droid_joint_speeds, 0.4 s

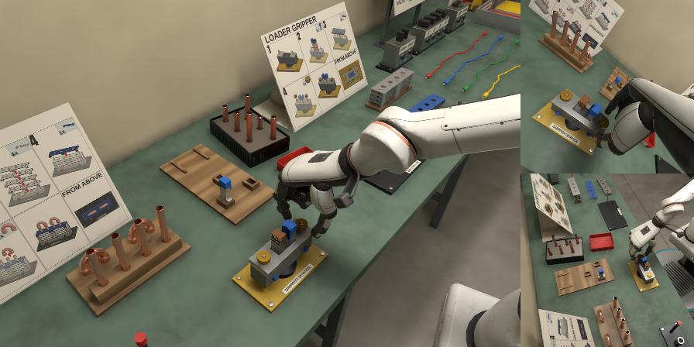R joints 5 -17 139 -16 25 8, 499 -30 104, 0 1 -100, 98 -20 0, 31, tips 22 30 176, 22 103 178, 9 61 105, -14 57 94, -30 56 85. Torso joints 430. Base. Camera 314 508 724, 35 -67 -66, -88 -47 1

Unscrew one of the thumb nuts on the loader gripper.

[-0.34, -0.12, 0.09, -1.07, 0.42, 1.48, 0.78, 0.000, 0.000, 0.000, 0.000, 0.000, 0.000, 0.000, 0.000, 0.000, 0.000, 0.000, 0.000, 0.000, 0.000, 0.000, 0.000, 0.000, 0.000, 0.000]
